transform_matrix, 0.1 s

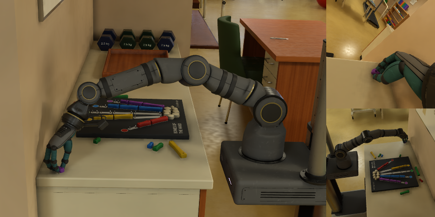R 670 185 13, 5 5 -100, 69 72 8, 8, tips 13 27 104, 18 48 105, 4 49 105. Base. Camera 466 1422 658, -6 -93 -35, -100 5 4
matrix: -0.717 0.695 0.053 0.670 0.697 0.715 0.053 0.185 -0.002 0.075 -0.997 0.013; gripper: 0.008; thumb: 0.013 0.027 0.104; index: 0.018 0.048 0.105; middle: 0.004 0.049 0.105
base: 0.000 0.000 0.000

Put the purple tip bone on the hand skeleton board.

matrix: -0.717 0.695 0.054 0.670 0.697 0.715 0.054 0.185 -0.001 0.076 -0.997 0.013; gripper: 0.000; thumb: 0.014 0.035 0.102; index: 0.018 0.044 0.103; middle: 0.004 0.047 0.105
